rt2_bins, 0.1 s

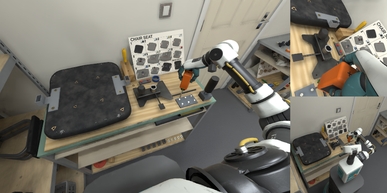R 458 -412 218, 1 -1 -100, 78 63 0, 36, tips 14 21 124, 25 71 125, 7 72 126, -10 44 56, -22 42 51. Base. Head -20 50. Camera 72 -32 677, 59 -22 -78, -34 -94 0

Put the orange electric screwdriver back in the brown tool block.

0 128 128 128 128 128 128 200 128 128 128 128 128 128 128 128 128 128 128 128 128 128 128 128 128 128 128 128
